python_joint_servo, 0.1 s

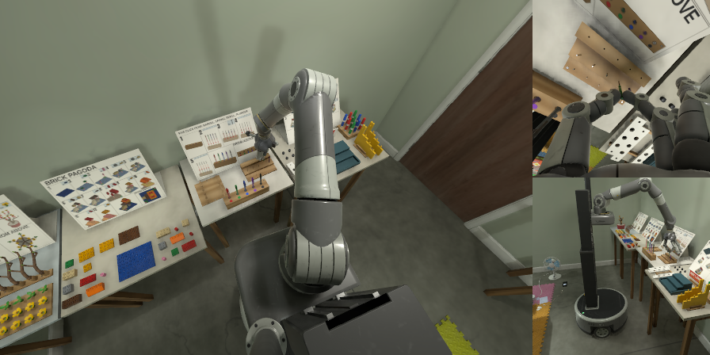R joints 24 64 21 86 -46 35 56, 684 -97 897, 11 -1 -99, 67 -74 8, 1, tips 0 -13 175, 30 98 175, 0 11 178, -30 105 172. Torso joints 948. Base. Head -20 58. Camera 5 133 1803, 50 -18 -85, -34 -94 0
arm.servo_j([0.413, 1.116, 0.363, 1.506, -0.799, 0.610, 0.972])
arm.gripper.move(0.001)
arm.move_thumb(0.000, -0.013, 0.175)
arm.move_index(0.030, 0.098, 0.175)
arm.move_middle(0.000, 0.011, 0.178)
arm.move_ring(-0.030, 0.105, 0.172)
torso.move(0.948)
base.move(0.000, 0.000, 0.000)
head.move(-0.347, 1.013)

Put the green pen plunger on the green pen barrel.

arm.servo_j([0.413, 1.107, 0.363, 1.515, -0.798, 0.609, 0.975])
arm.gripper.move(0.000)
arm.move_thumb(0.000, -0.007, 0.173)
arm.move_index(0.030, 0.098, 0.176)
arm.move_middle(0.000, 0.004, 0.174)
arm.move_ring(-0.030, 0.108, 0.170)
